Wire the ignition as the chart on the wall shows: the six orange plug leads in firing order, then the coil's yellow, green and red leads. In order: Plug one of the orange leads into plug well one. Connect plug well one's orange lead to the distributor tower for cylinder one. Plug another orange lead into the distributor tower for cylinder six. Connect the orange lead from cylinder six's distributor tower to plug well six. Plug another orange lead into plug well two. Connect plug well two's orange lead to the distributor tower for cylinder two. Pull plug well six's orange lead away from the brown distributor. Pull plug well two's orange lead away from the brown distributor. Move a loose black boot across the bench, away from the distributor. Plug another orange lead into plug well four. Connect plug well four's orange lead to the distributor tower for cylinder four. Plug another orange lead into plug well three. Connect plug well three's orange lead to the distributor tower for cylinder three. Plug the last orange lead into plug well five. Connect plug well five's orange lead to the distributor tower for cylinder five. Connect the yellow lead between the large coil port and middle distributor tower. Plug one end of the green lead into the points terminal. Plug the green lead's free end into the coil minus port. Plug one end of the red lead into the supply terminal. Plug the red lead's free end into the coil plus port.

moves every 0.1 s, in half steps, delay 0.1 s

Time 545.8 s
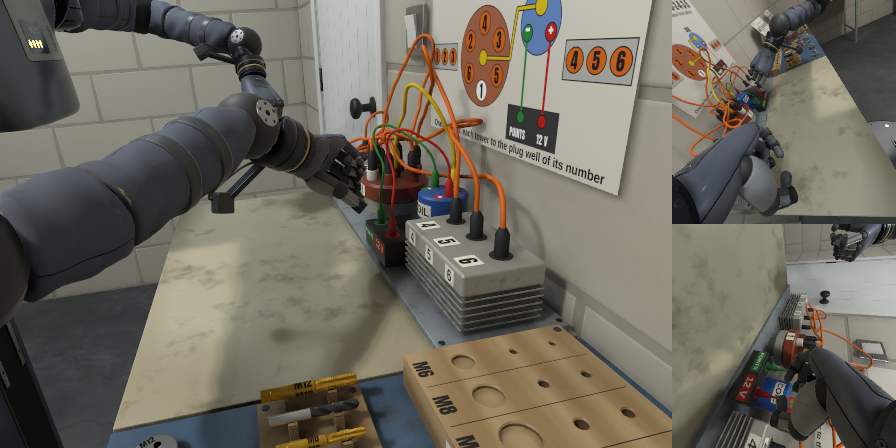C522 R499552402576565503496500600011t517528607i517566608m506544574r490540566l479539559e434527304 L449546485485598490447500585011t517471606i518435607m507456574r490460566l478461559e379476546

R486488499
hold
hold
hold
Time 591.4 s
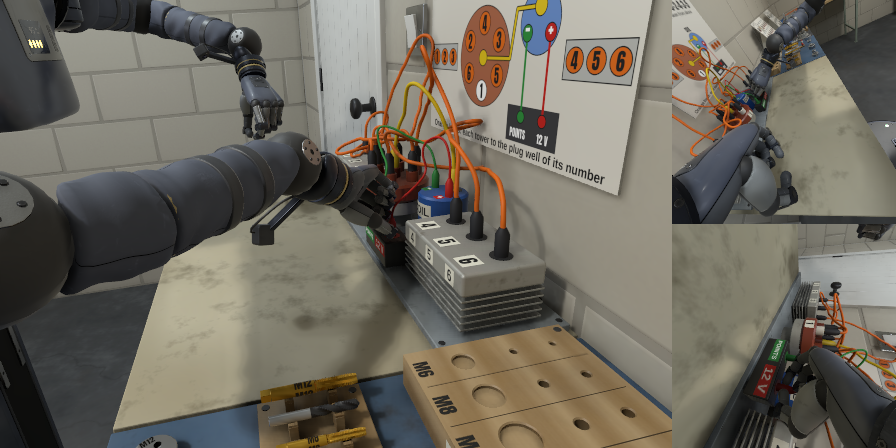C522 R514567403576565503496500600000t518537606i520559608m506544572r490540564l479539558e441526308 L449546485485598490447500585011t517471606i518435607m507456574r490460566l478461559e379476546

Ri500488494m500500497r500500497
R498500498t501514491i499485491m500500497r500500497l501500498
R500496500t502510494i502489494m500500497r500500497l500500498
R502492500i502488493m500500497r500500497l500500498
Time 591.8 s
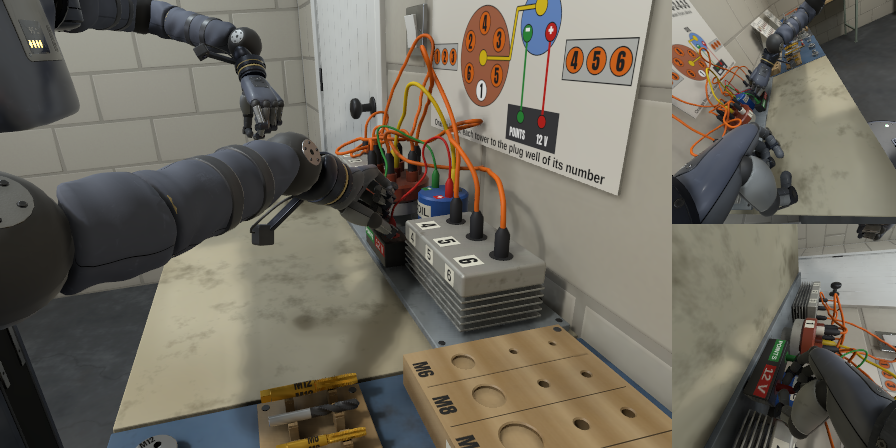C522 R513567403576565503496500600000t518537606i520559608m506544569r490540561l479540555e441526308 L449546485485598490447500585011t517471606i518435607m507456574r490460566l478461559e379476546

R500492500t501512492i501486491m500500497r500501497l500500498
R498488500t501510494i501488493m500500497r500501497l500501498
R498486500t501513492i503487491m500500497l500501498
R498486500t501515490i503485490m500501498r500501499
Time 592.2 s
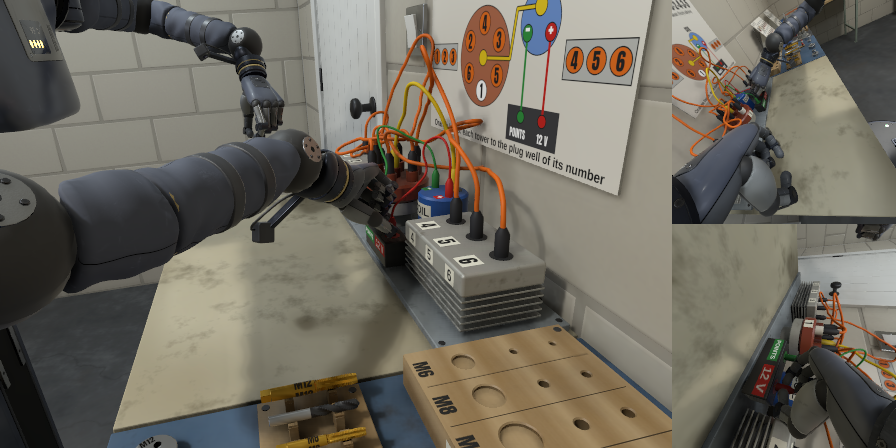C522 R514566403576565502497500600000t519537606i518559608m506544564r490540557l479540552e441525308 L450546485485598490447500585011t517471606i518435607m507456574r490460566l478461559e379476546

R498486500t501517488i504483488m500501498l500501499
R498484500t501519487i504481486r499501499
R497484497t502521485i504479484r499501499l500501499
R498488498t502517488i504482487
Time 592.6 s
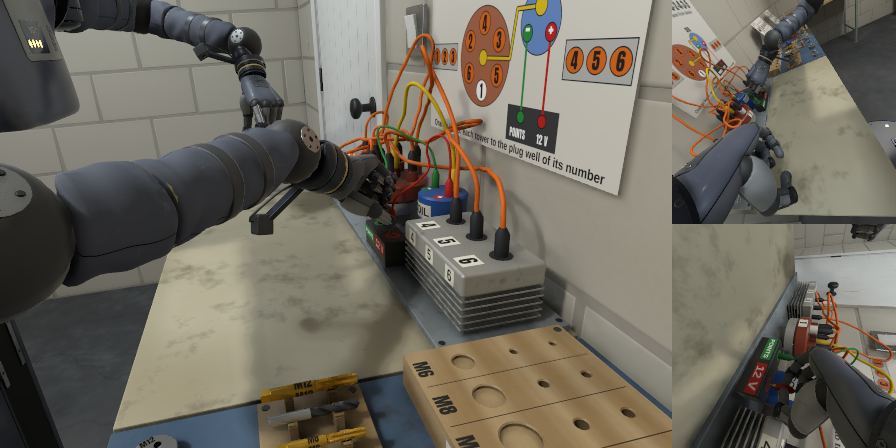C522 R513562403576564502497500600000t518538606i518559608m506545563r490541556l478542551e442524307 L449546485485598490447500585011t517471606i518435607m507456574r490460566l478461559e379476546

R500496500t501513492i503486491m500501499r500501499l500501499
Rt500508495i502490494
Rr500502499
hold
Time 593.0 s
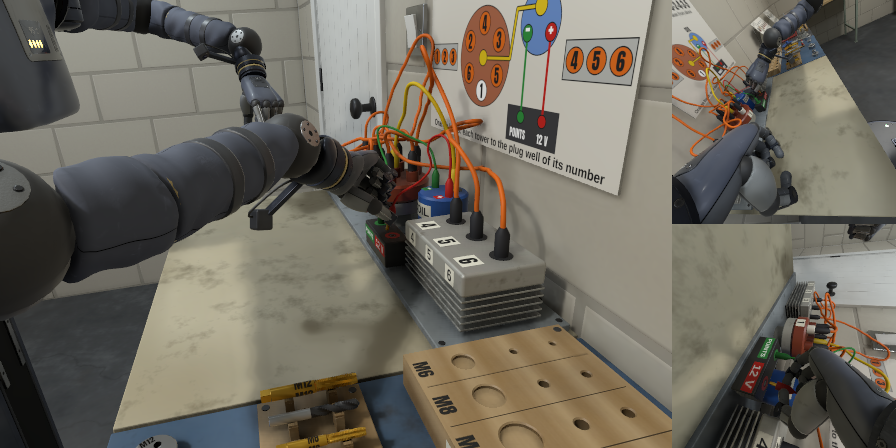C522 R514562403576565502497500600000t518537606i519558608m506546562r490543555l478543550e442524307 L449546485485598490447500585011t517471606i518435607m507456574r490460566l478461559e379476546

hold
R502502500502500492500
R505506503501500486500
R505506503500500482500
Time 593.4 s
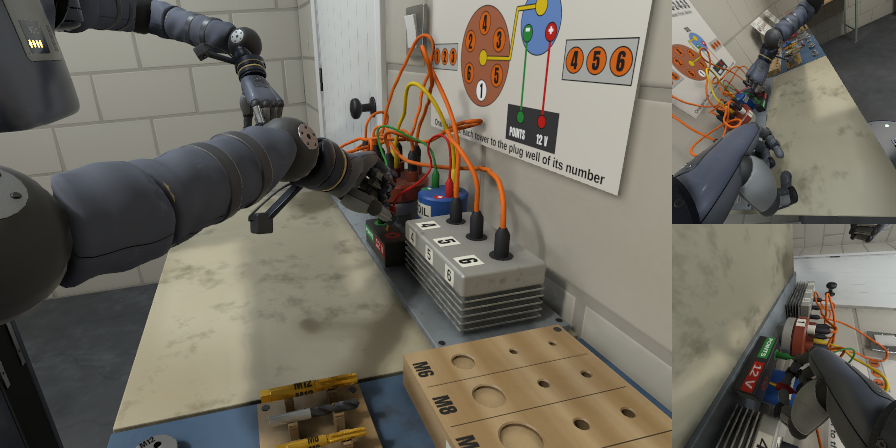C522 R514562403579561503496500600000t518537606i519558608m506546562r490544555l478543550e441526308 L449546485485598490447500585011t517471606i518435607m507456574r490460566l478461559e379476546

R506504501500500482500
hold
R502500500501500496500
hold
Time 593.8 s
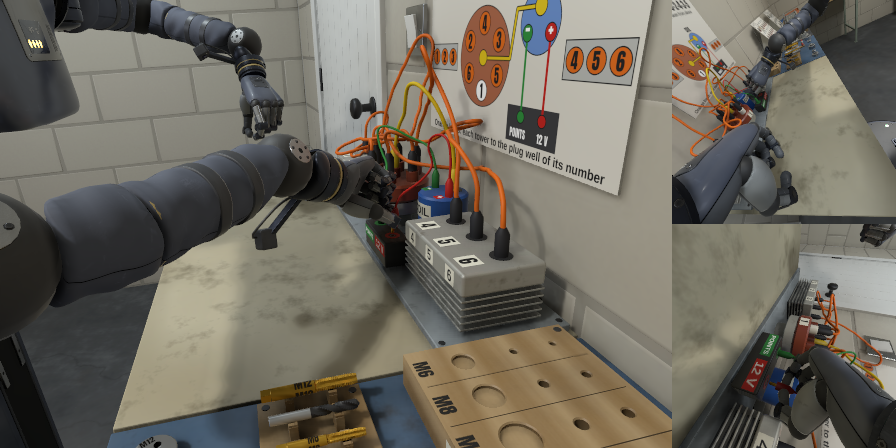C522 R515562403584554503496500600000t518537606i519558608m506546562r490544555l478543550e438529309 L449546485485598490447500585011t517471606i518435607m507456574r490460566l478461559e379476546

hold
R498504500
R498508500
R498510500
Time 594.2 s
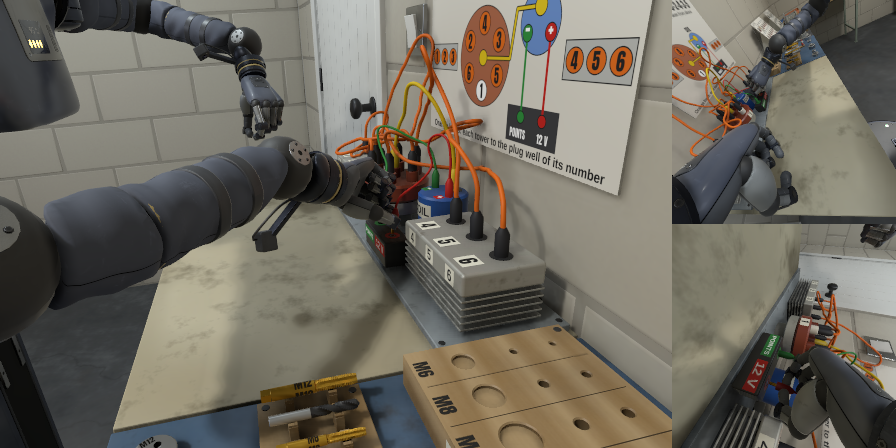C522 R515563403584554503496500600000t518537606i519558608m506546562r490544555l478543550e437529309 L449546485485598490447500585011t517471606i518435607m507456574r490460566l478461559e379476546

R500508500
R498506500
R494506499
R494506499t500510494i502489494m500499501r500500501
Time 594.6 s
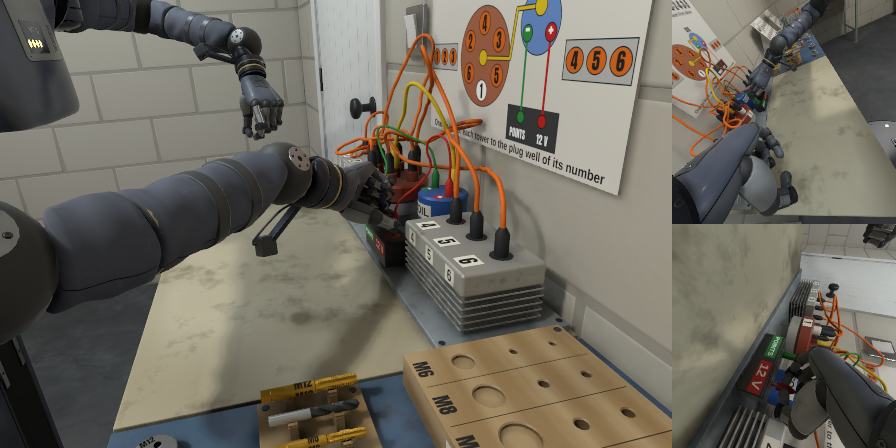C522 R515564403584554503496500600000t517537606i519558608m506546562r490544555l478543550e437530309 L449546485485598490447500585011t517471606i518435607m507456574r490460566l478461559e379476546

R495506497t501513493i502487492l500499501
R497506497t502515491i503485490
R499506496t502517489i501483488
Rt504519487i501481486l501500500
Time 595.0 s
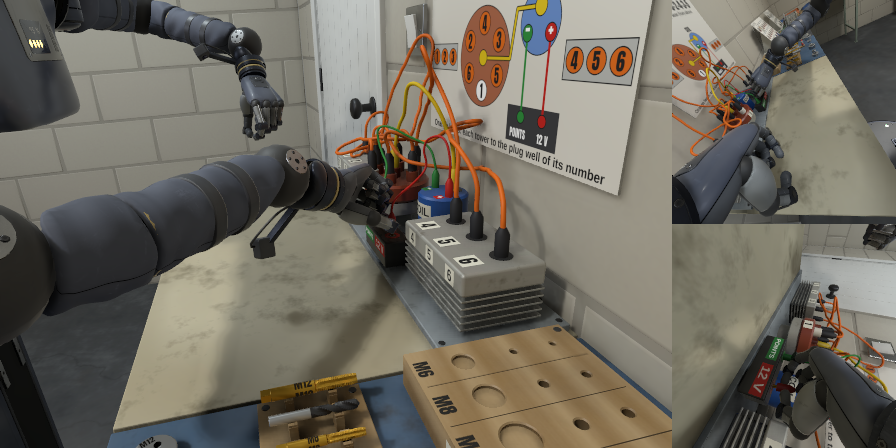C522 R514565403584554503496500600000t515538606i519558608m506545563r490544556l478542551e436530309 L449546485485598490447500585011t517471606i518435607m507456574r490460566l478461559e379476546

Rt505520486i504479484
hold
R500502498
R500504498
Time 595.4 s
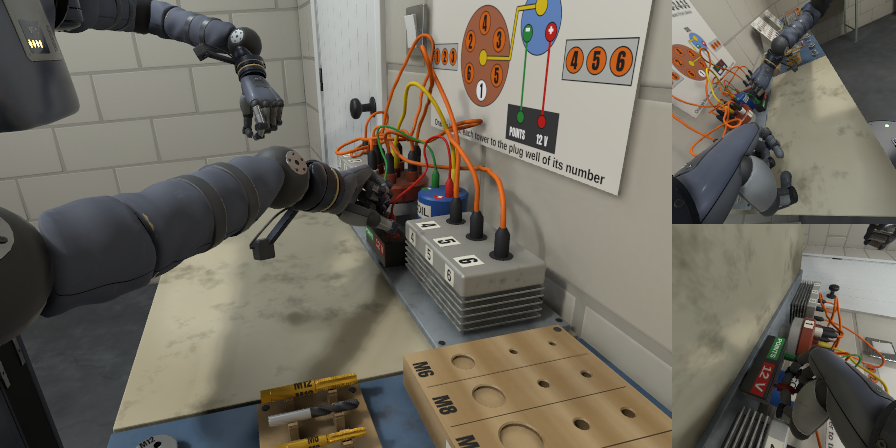C522 R514565403584554503496500600000t515538605i519558608m506545563r490544556l478542551e436530309 L449546485485598490447500585011t517471606i518435607m507456574r490460566l478461559e379476546

R502506498
R502508498
R501510496
R499510494
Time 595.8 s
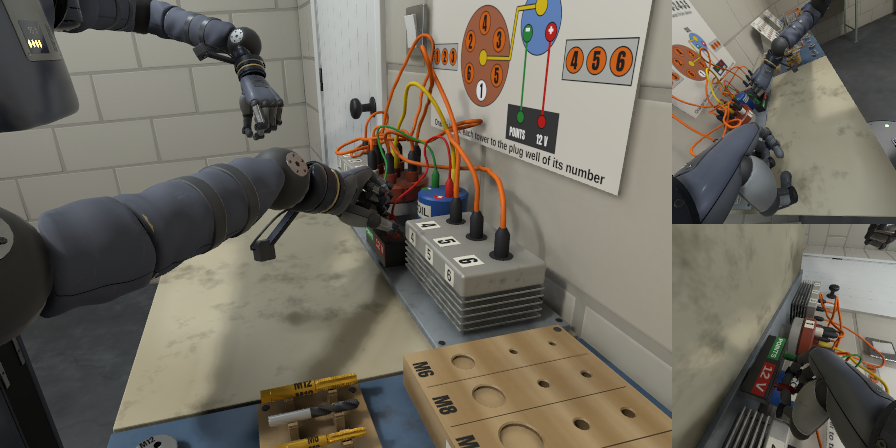C522 R514566403585553503496500600000t515538605i519558608m506545563r490544556l478542551e436530309 L449546485485598490447500585011t517471606i518435607m507456574r490460566l478461559e379476546

R502510492
R502512492
R504512493
R505514495
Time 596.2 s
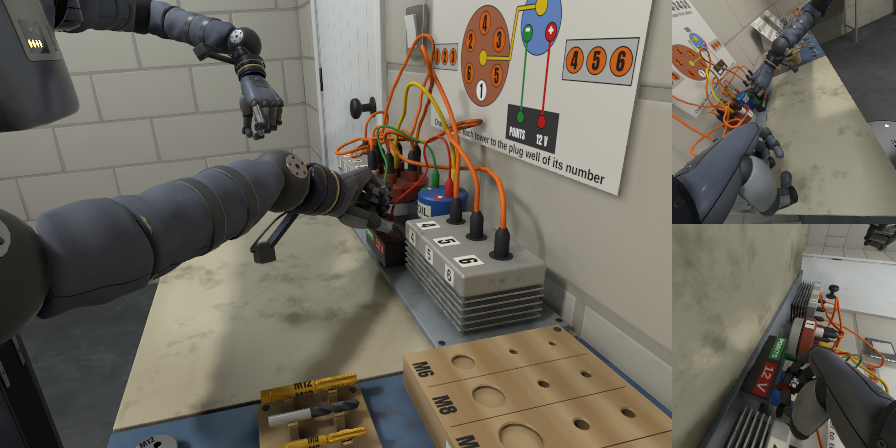C522 R514566403585553504496499600000t515538605i518559608m506545563r490544556l478542551e436530309 L449546485485598490447500585011t517471606i518435607m507456574r490460566l478461559e379476546

R503512497
R501512496
R499512496
R499510494
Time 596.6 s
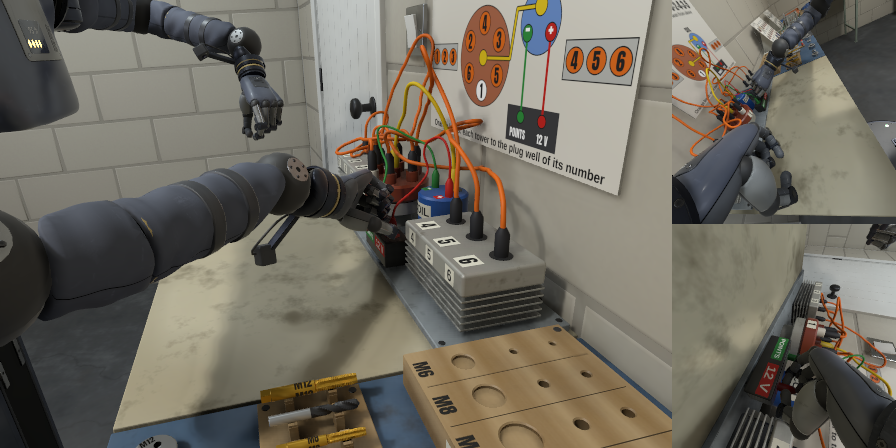C522 R514567403585553504496499600000t515538605i518559608m506545563r490544556l478542551e435531309 L449546485485598490447500585011t517471606i518435607m507456574r490460566l478461559e379476546

hold
R501512494
hold
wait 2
R499502496
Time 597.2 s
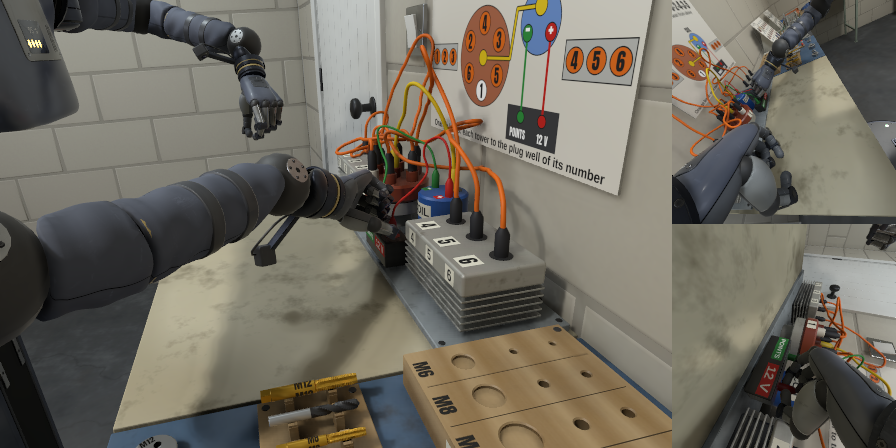C522 R514567403585553504496499600000t515538605i518559608m506545563r490544556l478542551e435531309 L449546485485598490447500585011t517471606i518435607m507456574r490460566l478461559e379476546

R499496496
R498494498
hold
hold
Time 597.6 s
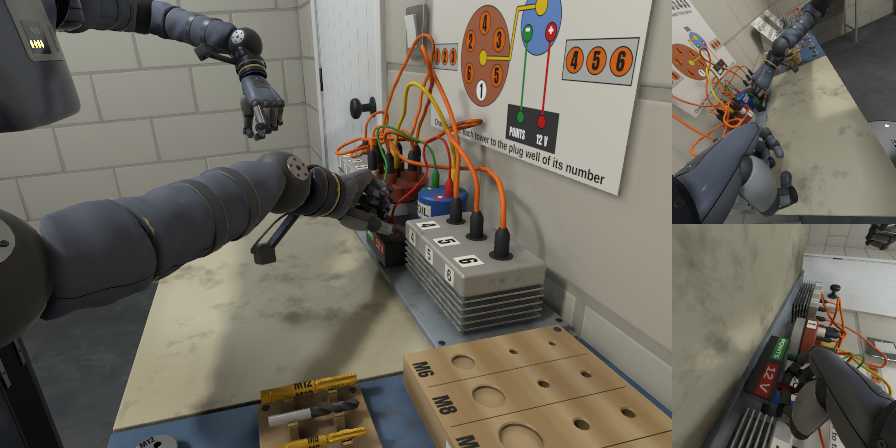C522 R514567403584554503496500600000t515538605i519558608m506545563r490544556l478542551e436531309 L450546485485598490447500585011t517471606i518435607m507456574r490460566l478461559e379476546

R498498498t502511494i502488493
R498500498t499500500i500499500
R500500498t500498500i500501500
R498500498t500497500i500503500
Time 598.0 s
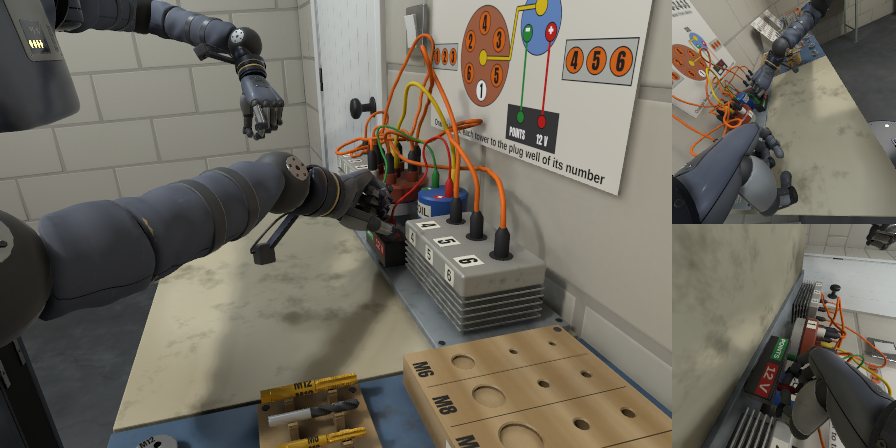C522 R514567403584554503496500600000t515537606i518559609m506545563r490544556l478542551e435531309 L449546485485598490447500585011t517471606i518435607m507456574r490460566l478461559e379476546

R490490498t500496500i500504500
R476478497t501494500i500506499m500499503r500499502l500499501
R462466498t501494500i499504499m500499507r500498506l501497503
R453460498t502496501m500498507r500499504l500498505
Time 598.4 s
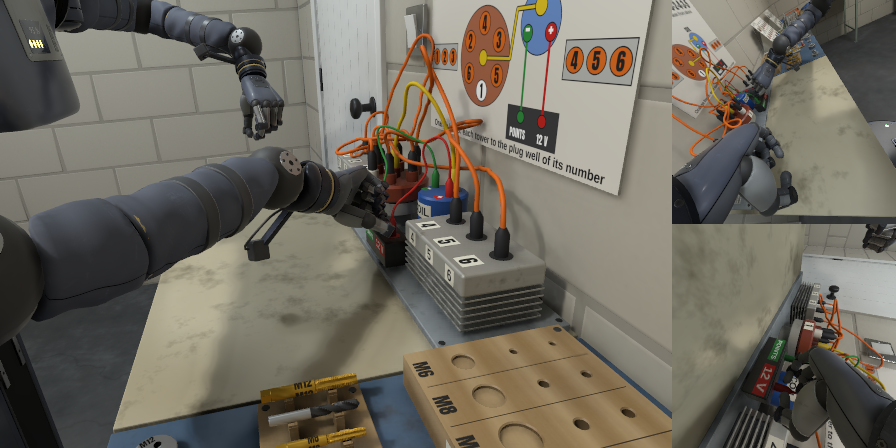C522 R510564402584554503496500600008t516532606i518565608m506544564r490543557l478541552e433530306 L450546485485598490447500585011t517471606i518435607m507456574r490460566l478461559e379476546

R443454498m500500506r500497504l500499503
R439454497m500500505r500499504l500500502
R462470496i500499500r500498503l501500502
Rr500500502
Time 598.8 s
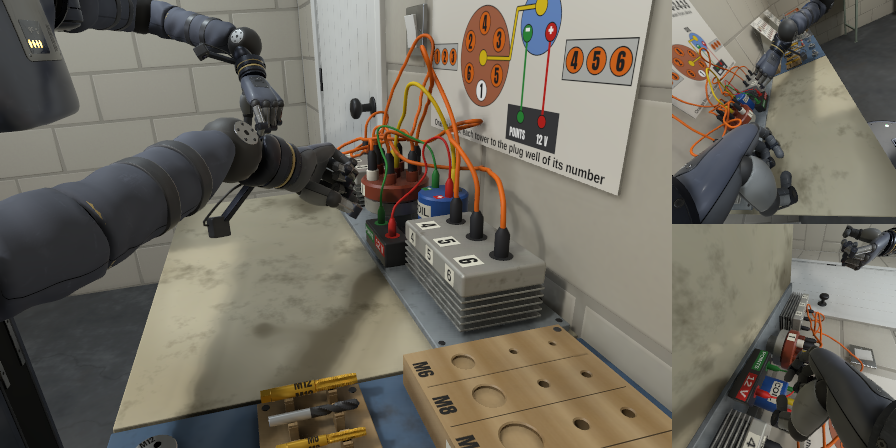C522 R499554402584554503496500600010t517529606i517566608m506543573r490540564l478539556e430529302 L449546485485598490447500585011t517471606i518435607m507456574r490460566l478461559e379476546

R500500500r500500502l500500502
Rl500500502
hold
Rl500500501
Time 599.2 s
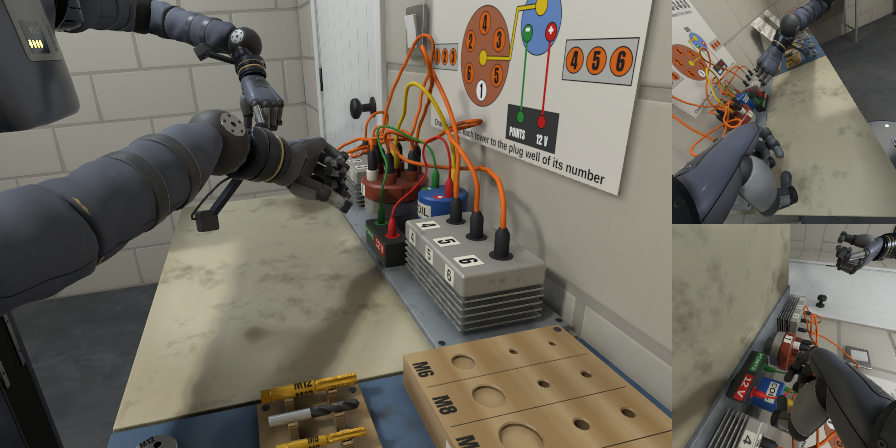C522 R498554402584554503496500600010t517529607i517565608m506543574r490540566l478539558e430529302 L450546485485598490447500585011t517471606i518435607m507456574r490460566l478461559e379476546

R498500481
R496500444
R494502415
R493500407
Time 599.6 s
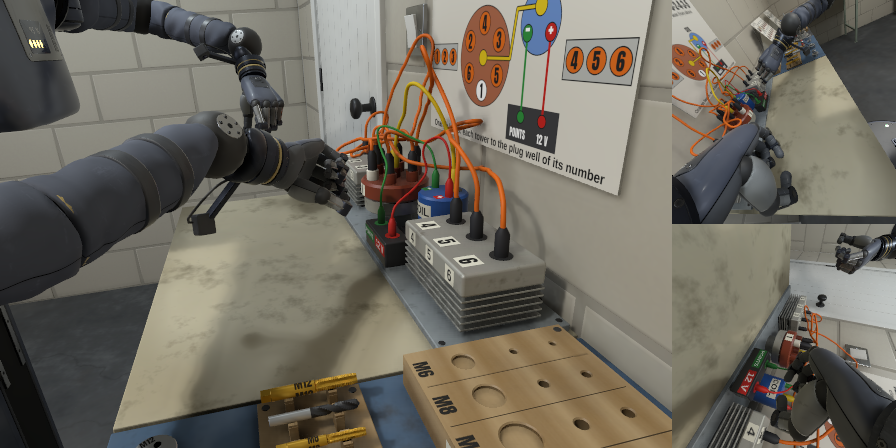C522 R498554394584554503496500600010t517529607i517565608m506543574r490540566l478539559e425522293 L450546485485598490447500585011t517471606i518435607m507456574r490460566l478461559e379476546

R493500407
R492502410
R494502433
R496502469
